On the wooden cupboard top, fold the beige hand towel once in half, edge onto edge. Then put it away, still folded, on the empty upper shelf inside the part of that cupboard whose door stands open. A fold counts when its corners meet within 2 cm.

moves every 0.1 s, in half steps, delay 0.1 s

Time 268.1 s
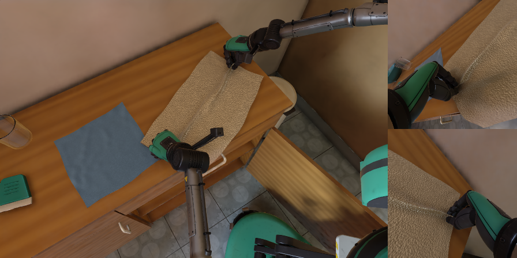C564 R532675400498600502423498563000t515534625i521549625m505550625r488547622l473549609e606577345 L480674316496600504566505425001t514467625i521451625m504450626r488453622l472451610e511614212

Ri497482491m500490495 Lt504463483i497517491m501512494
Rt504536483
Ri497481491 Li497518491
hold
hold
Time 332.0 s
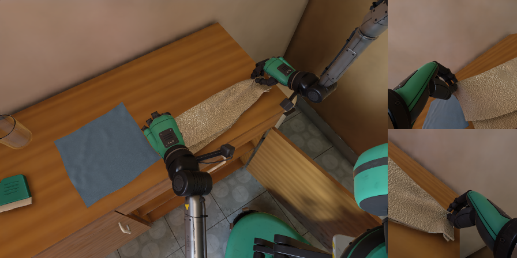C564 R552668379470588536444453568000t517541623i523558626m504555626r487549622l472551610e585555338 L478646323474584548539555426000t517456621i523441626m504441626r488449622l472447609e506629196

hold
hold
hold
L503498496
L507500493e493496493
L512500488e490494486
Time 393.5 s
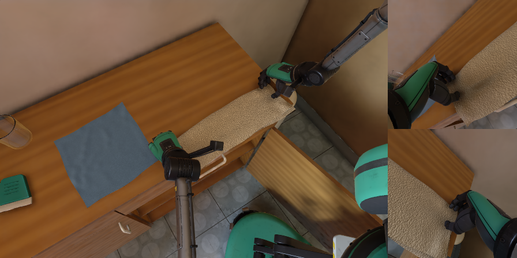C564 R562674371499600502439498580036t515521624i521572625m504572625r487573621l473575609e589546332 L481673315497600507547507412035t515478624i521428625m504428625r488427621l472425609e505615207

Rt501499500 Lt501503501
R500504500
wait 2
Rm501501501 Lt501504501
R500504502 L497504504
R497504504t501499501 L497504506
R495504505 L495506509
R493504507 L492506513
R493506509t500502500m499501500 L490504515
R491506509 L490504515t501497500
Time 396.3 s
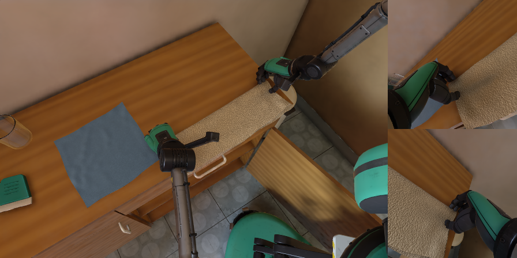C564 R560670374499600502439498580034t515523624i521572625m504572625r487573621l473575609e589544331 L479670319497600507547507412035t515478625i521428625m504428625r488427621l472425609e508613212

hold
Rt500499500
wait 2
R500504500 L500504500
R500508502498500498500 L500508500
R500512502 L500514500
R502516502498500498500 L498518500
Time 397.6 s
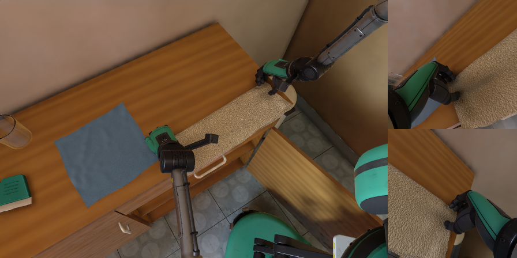C564 R560674375500600500439500580036t515521624i521572625m504572625r487573621l473575609e588547333 L479673319497600506547506412035t515478625i521428625m504428625r488427621l472425609e509614213

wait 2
R500504500
Lt500501500
hold
R500506502
Rt499500500m500502500
Lt500502500
Rm500502501
hold
Rt499503500i500497500m500499501r500498500l500498500 Lt500499500i500503500m500503500r500502500l500502500
Rt500505500i500495500m500496500r500496500l500496500 Lt500497500i500505500m500505500r500505500l500504500
Ri500495500m500495500r500496500 L498508500i500505500m500505500l500505500
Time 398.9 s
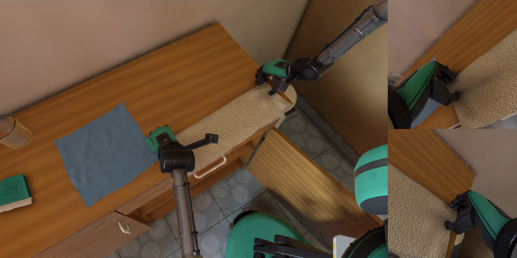C564 R560674375500600500440500580036t515521624i521572625m504572625r487573621l473574609e588547333 L479673319497600506547506412035t515478624i521429625m504428625r488428621l472426609e509614213

Rt500505500i500495500m500495500r500496500l500496500 Lt500496500i500505500m500505500r500505500l500505500
Rt500505500i500495500m500496500r500496500l500495500 L498506502i500505500m500505500r500504500l500505500
Rt500506500i500494500m500495500r500496500l500495500 Li500505500m500505500r500504500l500505500
Rt500506500i500494500m500495500r500496500l500495500 Lt500496500i500505500m500506500r500504500l500505500
Rt500502499i500493499m500495500r500496500l500494500 Lt500495500i500506500m500506500r500504500l500506500
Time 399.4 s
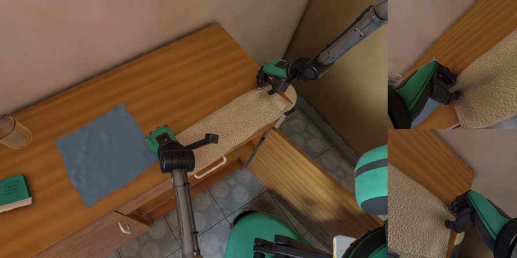C564 R560674375500600500440500580026t515524625i521564626m504565625r487566621l473567609e588547333 L479673319497600506547506412025t515477624i521437626m504436626r488435621l472434609e510614213

Ri500493499m500495500r500496500l500494500 L498508500i500506500m500506500r500504500l500506500
R500506500i500493499m500495500r500496500l500494500 Lt500494500i500506500m500507499r500505500l500506500
Ri500494500m500495500r500496500l500494500 Lt500498500i500507500m500507499r500505500l500506500
Rt500502500i500494500m500495500r500496500l500494500 Li500507499m500507499r500505500l500506500
Ri500493499m500495500r500495500l500494500 L498506502i500508499m500506500r500505500l501506500
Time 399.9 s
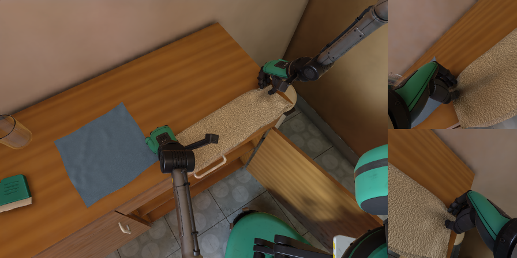C564 R560674375500600500439500580019t515524624i521558626m504558625r487560621l472558610e588547333 L479673319497600506547506412016t514475625i521444626m504444626r488442621l472443609e509614213

Ri500492499m500495500r500495500l500494500 Li500507498m500506499r500505500l501506500
Ri500492498m500494500r500495500l500495500 L498508500m500506500r500505500
Ri499493498m500494500r500495500 Lt502483497i499506498m500503498r500506500
Rm500494499r500495500 Lt503471491i498512495m501505496
Rt501512498i499495498m500498498r500494500 Lt505462486i497517492m501508495
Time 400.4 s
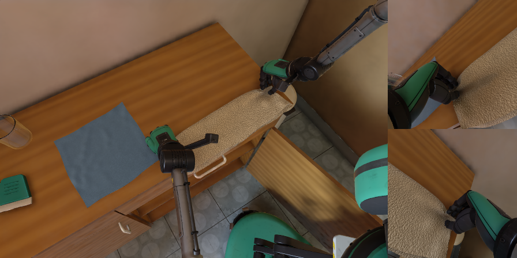C564 R560674375500600500439500580013t515523625i522551626m504551626r487552621l472550610e588547333 L479673319497600506547506412008t514475625i522451625m504451626r488450622l473451610e510614213

R502506500t502525494i499489496m500495497 Li498517492
Rt504536487i498483492m501492495 Lm501509496
Rt504535486i498482491m501491495 Lt504467486i497518491m501510496
Rt503531487i497482491m501491496
Lm500511495
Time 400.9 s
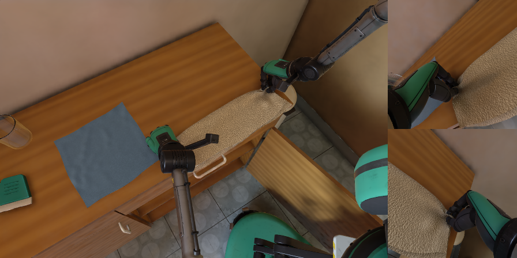C564 R560674375500600500439500580000t516533623i521549625m505548625r487547621l472549610e588547333 L479673319497600506547507412000t515467624i521452625m505452625r488453622l473451610e510614213

Ri498481491 Lt504466485
Rt503530487m499490495
hold
Rt503531487 L498506500
R502500500502498502500 L498500498500500502500
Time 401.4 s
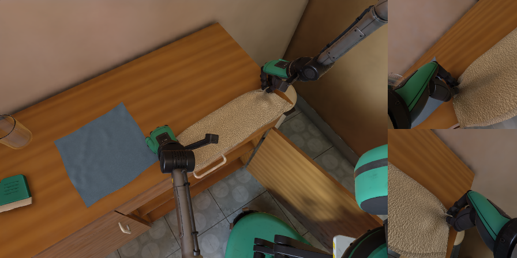C564 R560674375500600500439500580000t516533623i521549625m507547625r487546621l472549610e589547333 L479673319497600506547507412000t516467624i522452625m507452626r488453622l473451610e510614213

R504490499505496505500 L501492496502500502500
R510474497511494508500 L503476492506498503500
R515456492514492512500 L506458487511500506500
R521440483520488519500t503531486 L513440478517500510500
R524430473523486523500 L518432470522500513500
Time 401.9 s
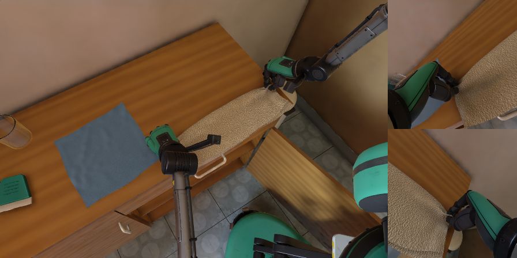C564 R561669374495600507436491577000t516534624i521549625m507547625r487546621l472549610e593544330 L479669318494599510547511412000t516467624i522452625m507452626r488453622l473451610e505614208

R523432469523486523500 L521434469526500514500
R520440471521488521500 L519442468527500512500e471504433
R515458478516490514500 L515458476519500509500
R510472487509492509500 L510474485511500506500
R505488495503496505500 L505488495506500503500
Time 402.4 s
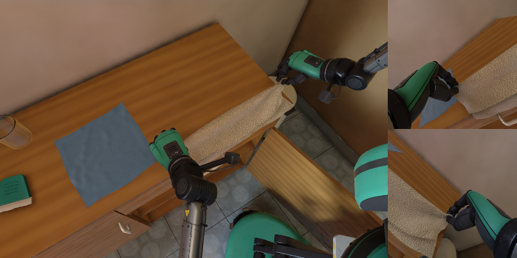C564 R566653368475594524432466565000t516534624i521549625m507548625r487546621l472549610e602537321 L483653311483594530545535418000t516466624i522451625m507451627r488453622l473451610e496614191

hold
R500500500
hold
hold
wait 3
R503500494502498502500 L503500494502502500500
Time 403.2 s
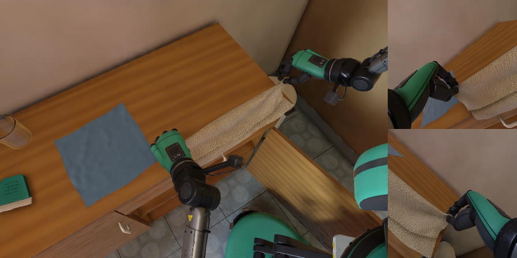C564 R566651367473593525432463563000t516534624i521549625m507548625r487546621l472549610e603536320 L484651311482593533544537418000t516466624i522451625m507451627r488453622l473451610e496615189

R508500487 L508500489504502503500
R513502480503496505500 L511502479506500503500
R516502474505494505500 L516502474508500503500
R518504470505494507500 L518504470510500503500
R518504472505494507500 L518504470509502505500
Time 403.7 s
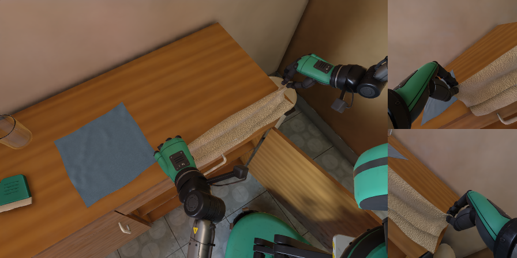C564 R569651363470591527431459560000t516534624i521549625m507548625r487546621l472549610e605537320 L486651306480591537543542420000t516466624i522451625m507451627r488453622l473451610e496618184

R513508480503494505500 L513510478507502505500
R506514489 L508514489
R498518502500502502500 L500518502502500500500
R492520513500506502500 L492520513502500500500
R487518520500508500500 L487520522502500500500
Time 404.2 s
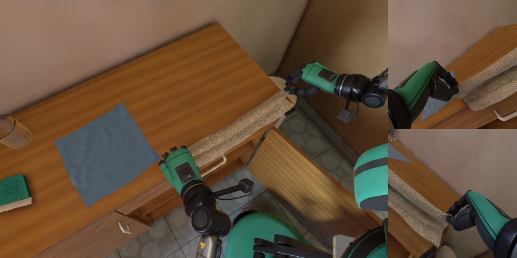C564 R571654359466590528431456557000t516534624i521549625m507548625r487546621l472549610e607540324 L488654303478588541541547422000t516466624i522451625m507451627r488453622l473451610e497623179

R485518524502510500500 L485518524502500500500
R485518524504510503500 L485518524504500503500
R487520522504512503500 L487522522
R487522520505512505500 L489522523
R487522518505512505500 L489520521502500500500e507502519
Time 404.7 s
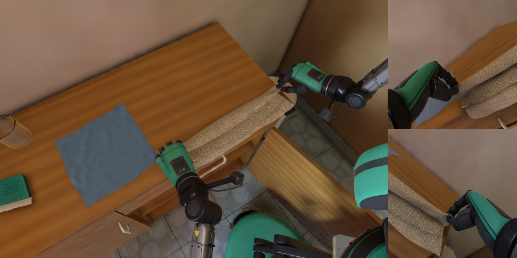C564 R567660366467589533438454563000t516535624i521549625m507548626r487546621l472549610e609547329 L484660310477587543541549423000t516466624i522451625m507451627r488453622l473451610e499626184

R490516515505510505500 L490516515
R495510509504508503500 L493510509
R497504504 L497506504
L500500502
L500500500502500500500
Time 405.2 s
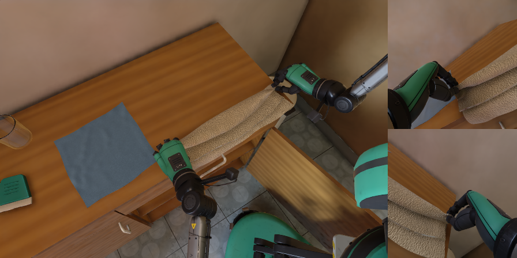C564 R565663369467587538443450565000t516535623i521549625m507548626r487546621l472549610e610553333 L482663313477587544540550423000t516466624i522451625m507451627r488453622l473451610e501626187

hold
hold
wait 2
R500494502 L498492502
R499488504500498500500 L495486505
R497476506 L492476511
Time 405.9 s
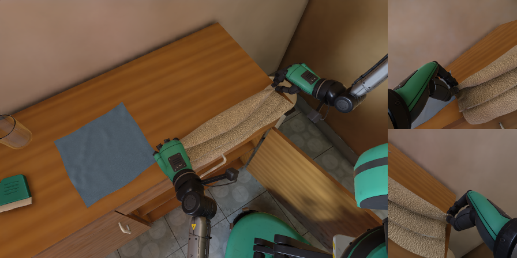C564 R565663369467587538443450565000t516535623i521549625m507548626r487546621l472549610e610552333 L482663313477586545540550424000t516466624i522451625m507451627r488453622l473451610e501627187

R495468507500496500500 L490468517
R495464509502496500500 L489462519
R497464510502496500500 L489460519
R497462508502496502500 L490460517500498502500
R495460505502494502500 L490460515
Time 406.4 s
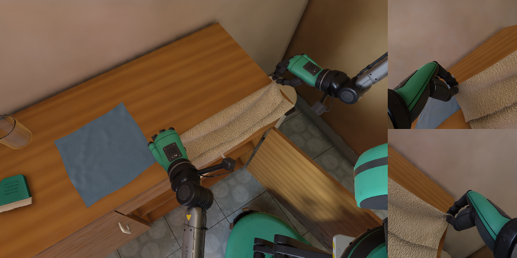C564 R564655371466586537441450563000t516535623i521549625m507548626r487546621l472549610e610546328 L480655317477587544540550423000t516466624i522451625m507451627r488453622l473451610e500621191

R497462504502494502500 L490462513502500502500e494472513
R497464504501494504500 L488462512
R497470504501494504500 L493470509502500500500
R498480502502496502500 L495480505
R500490500502498500500 L498490502
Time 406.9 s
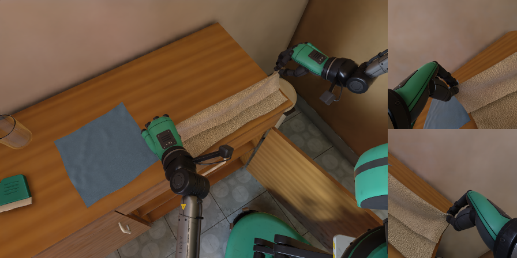C564 R563646373462585537439447560000t516535623i521549625m507548626r487546621l472549610e610539321 L477646321475586545540551424000t516466624i522451625m507451627r488453622l473451610e499615195

hold
hold
hold
hold
hold
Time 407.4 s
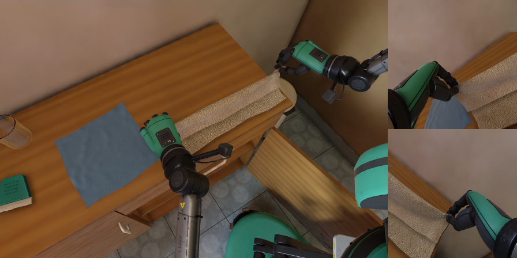C564 R563645373462585537439447559000t516535623i521549625m507548626r487546621l472549610e610539321 L477644321476586545540551424000t516466624i522451625m507451627r488453622l473451610e498615195

hold
hold
hold
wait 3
R503498494 L505500497
R508500489498498498500 L510500489498500498500
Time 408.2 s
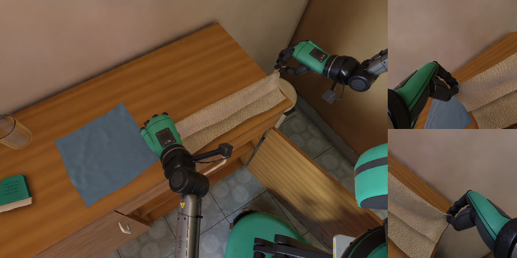C564 R563645373462585537439447559000t516535623i521549625m507548626r487546621l472549610e610539321 L477644321475586545540551424000t516466624i522451625m507451627r488453622l473451610e498615195

R515500482497496495500 L515500480494500497500
R519500476495496495500 L520500473492500497500
R522504471495496495500 L523504469493500495500
R523508469495494495500 L525508469493500495500
R523512469496492497500 L520514471493500495500
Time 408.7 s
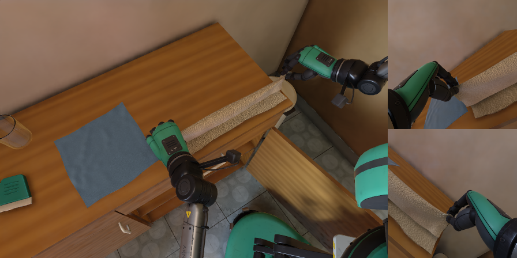C564 R567645367464587533435451558000t516535624i521549625m507548626r487546621l472549610e609536318 L482645315478589541542546422000t516466624i522451625m507451627r488453622l473451610e497615191

R520516473498492498500 L518516472493502495500
R513514478 L513514478492502497500
R508510485500496500500 L510508485
hold
R502500498
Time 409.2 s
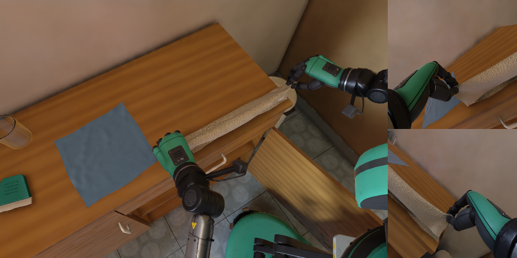C564 R571649361463588530431453555000t516535624i521549625m507548626r487546621l472549610e609537319 L485649309481591537542541419000t516466624i522451625m507451627r488453622l473451610e496615186

L500500500
hold
hold
hold
hold
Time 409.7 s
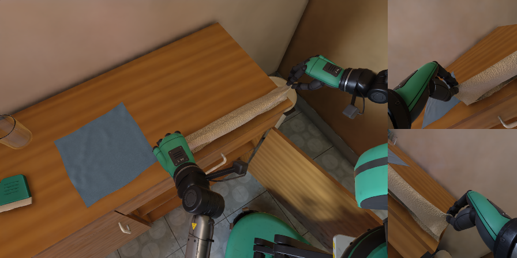C564 R571649361463588530431453555000t516535624i521549625m507548626r487546621l472549610e609537319 L485649309481591536542541419000t516466624i522451625m507451627r488453622l473451610e496616186

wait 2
R502504498 L502502498
R503508494 L503506494e496498497
R505512493 L505512493498498498500
R505514491 L505514493
R503516496 L503518496500500500500
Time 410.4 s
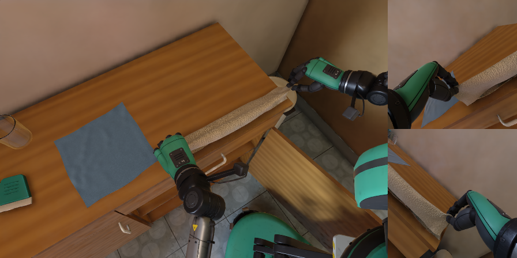C564 R572650360463588530431453555000t516535624i521549625m507548626r487546621l472549610e610539320 L486650308481591536543541419000t516466624i522451625m507451627r488453622l473451610e495616185

R500518502498500500500 L498520500
R495520509 L495520507502500500500
R490518517500502498500 L490518517504500501500
R487516520500506498500 L487516520
R485514522498508498500 L487514522502500502500
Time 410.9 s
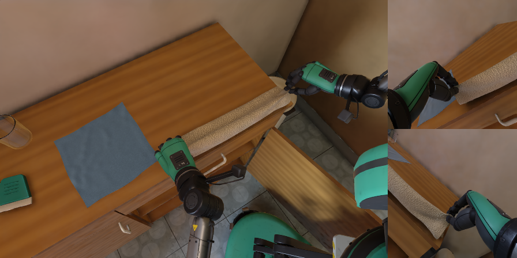C564 R571655361464588529431453556000t516535624i521549625m507548626r487546621l472549610e611543324 L486655309481591537543541420000t516466624i522451625m507451627r488453622l473451610e497619186

R487512522498508498500 L487514522
R487512522500508500500 L487514522502500502500
R487514520500510500500 L487514520
R485516520500510500500 L487516520504500501500
R487518518500512500500 L487516518
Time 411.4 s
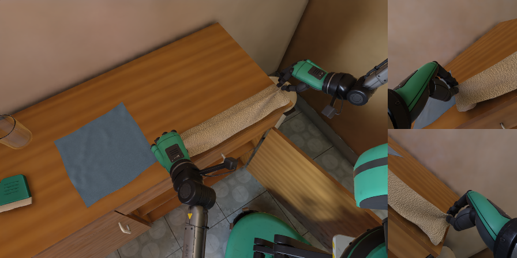C564 R567659367467589531435455562000t516535624i521549625m507548626r487546621l472549610e611547328 L482659315480590538542543420000t516466624i522451625m507451627r488453622l473451610e499620192

R487516518500512498500 L489516519
R490512515500510498500 L492514515502500502500
R494508511500506500500 L495510509
R497504504 L497504504
L500500502
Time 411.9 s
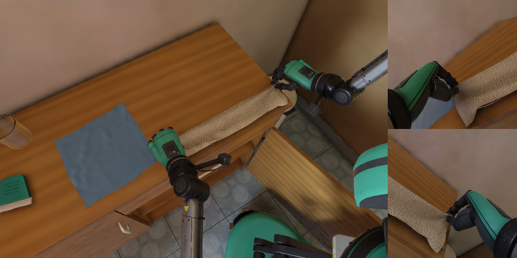C564 R565663371470590533441455567000t516535624i521549625m507548626r487546621l472549610e611551331 L479663319479589539542545421000t516466624i522451625m507451627r488453622l473451610e502622196

hold
R500500500
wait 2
R497502504 L497502504
R495506507502502500500 L493506507
R492510513 L492510513
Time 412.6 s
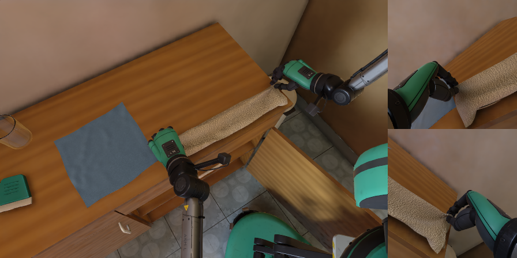C564 R564664372470589533441455567000t516535624i521549625m507548626r487546621l472549610e611551331 L479664320479589540542545421000t516466624i522451625m507451627r488453622l473451610e502622197

R490512517 L490512515
R489514519 L490514517
R489516519500502500500 L488516516e511496524
R489516519500504500500 L489516519e514496526
R490516517500504500500 L490516517e515498524
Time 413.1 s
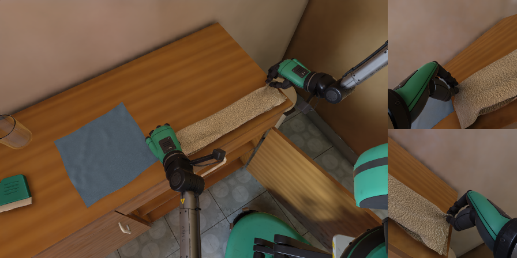C564 R562667376471589534442455568000t516535623i521549625m507548626r487546621l472549610e611556334 L476667324479589540542545421000t516466624i522451625m507451627r488453622l473451610e505622202

R492514513502504500500 L492514513e514500518
R495510509 L495510509e510502514
R497504506 Le505502507
R500502502500502500500 L498502502
L498502500
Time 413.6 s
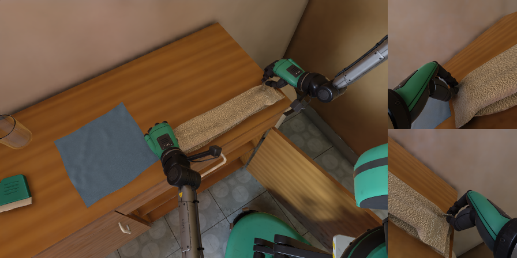C564 R560670379471589536444454569000t516535623i521549625m507548626r487546621l472549610e610559337 L474670327479589540542545421000t516466624i522451625m507451627r488453622l473451610e508621206

hold
R500500500 L498502500502498500500
R500496500 L500498500
R500492502 L500496500
R502488502500498500500 L500490500502500502500
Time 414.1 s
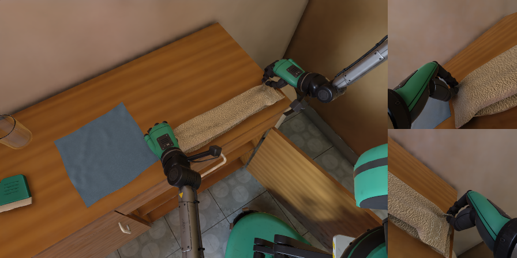C564 R560670379472589536444454569000t516535623i521549625m507548626r487546621l472549610e610559336 L474670327479589540543546422000t516466624i522451625m507451627r488453622l473451610e508622206

R502486502 L502488502
R506488503 L505488505502500502500
R507492505 L505492509
R509496507 L507496511
R509500507 L506500513
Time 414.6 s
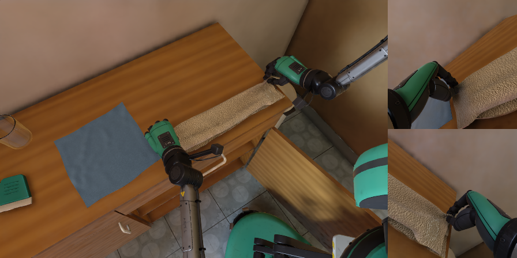C564 R561667380471589535444454569000t516535624i521549625m507548626r487546621l472549610e611557335 L475667328477588541542547422000t516466624i522451625m507451627r488453622l473451610e508622206

R505506507 L505504509
R501510504 L499510506
R500510502 L497510504
R500508500 L498508502
hold
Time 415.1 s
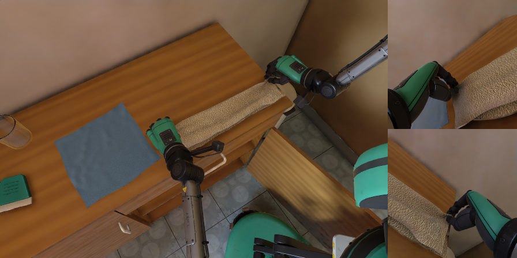C564 R562669382471589535444454569000t516535624i521549625m507548626r487546621l472549610e610558336 L475669330477588541542547422000t516466624i522451625m507451627r488453622l473451610e510622209

R500502500 L500502500
hold
hold
L500502500
R500502498 L500504498
R501504496 L501504496502502500500
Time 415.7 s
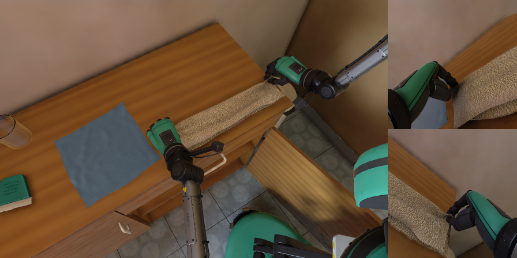C564 R562669382471589535444454569000t516535623i521549625m507548626r487546621l472549610e610559336 L475670330477588541542547422000t516466624i522451625m507451627r488453622l473451610e510622209

R503504492 L501504492
R506502487 L506504487
R508500483 L508504483
R509500481 L509502479
R509500479500498500500 L507502477e485500476
